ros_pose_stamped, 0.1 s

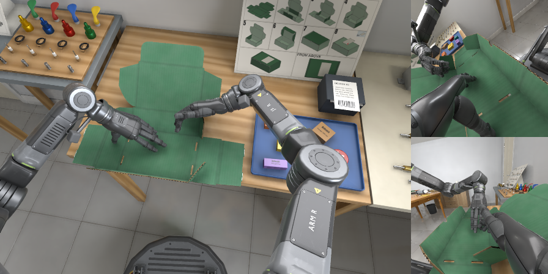R 486 -84 868, -62 41 -67, 34 91 25, 0, tips 56 104 74, 21 89 126, 4 88 125, -13 91 122, -32 96 107. L 473 108 810, -3 6 -100, 14 99 5, 96, tips 15 13 123, 23 -125 114, 5 -151 105, -14 -122 115, -32 -111 98. Base. Camera 134 -151 1528, 46 3 -89, 4 -100 -1
right_pose: {position: {x: 0.4857, y: -0.0839, z: 0.8675}, orientation: {x: -0.112, y: -0.906, z: -0.184, w: 0.365}}
right_gripper: {position: 0.0000}
right_thumb: {thumb_x: 0.0559, thumb_y: 0.1038, thumb_z: 0.0743}
right_index: {index_x: 0.0214, index_y: 0.0886, index_z: 0.1258}
right_middle: {middle_x: 0.0037, middle_y: 0.0881, middle_z: 0.1253}
right_ring: {ring_x: -0.0128, ring_y: 0.0910, ring_z: 0.1216}
right_little: {little_x: -0.0318, little_y: 0.0961, little_z: 0.1067}
left_pose: {position: {x: 0.4726, y: 0.1084, z: 0.8097}, orientation: {x: -0.072, y: -0.997, z: -0.027, w: 0.015}}
left_gripper: {position: 0.0960}
left_thumb: {thumb_x: 0.0154, thumb_y: 0.0131, thumb_z: 0.1226}
left_index: {index_x: 0.0231, index_y: -0.1249, index_z: 0.1143}
left_middle: {middle_x: 0.0045, middle_y: -0.1509, middle_z: 0.1048}
left_ring: {ring_x: -0.0138, ring_y: -0.1222, ring_z: 0.1154}
left_little: {little_x: -0.0316, little_y: -0.1114, little_z: 0.0975}
base: {forward: 0.0000, left: 0.0000, turn_left: 0.000}

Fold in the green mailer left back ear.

right_pose: {position: {x: 0.4866, y: -0.0831, z: 0.8632}, orientation: {x: -0.120, y: -0.902, z: -0.187, w: 0.371}}
right_thumb: {thumb_x: 0.0559, thumb_y: 0.1040, thumb_z: 0.0744}
right_index: {index_x: 0.0214, index_y: 0.0889, index_z: 0.1258}
right_middle: {middle_x: 0.0037, middle_y: 0.0887, middle_z: 0.1255}
right_ring: {ring_x: -0.0128, ring_y: 0.0914, ring_z: 0.1217}
right_little: {little_x: -0.0325, little_y: 0.0987, little_z: 0.1050}
left_pose: {position: {x: 0.4716, y: 0.1100, z: 0.8055}, orientation: {x: -0.071, y: -0.997, z: -0.031, w: 0.019}}
left_thumb: {thumb_x: 0.0150, thumb_y: 0.0120, thumb_z: 0.1231}
left_index: {index_x: 0.0232, index_y: -0.1281, index_z: 0.1119}
left_middle: {middle_x: 0.0045, middle_y: -0.1510, middle_z: 0.1046}
left_ring: {ring_x: -0.0133, ring_y: -0.1197, ring_z: 0.1170}
left_little: {little_x: -0.0316, little_y: -0.1115, little_z: 0.0975}
base: {forward: 0.0001, left: -0.0001, turn_left: 0.000}
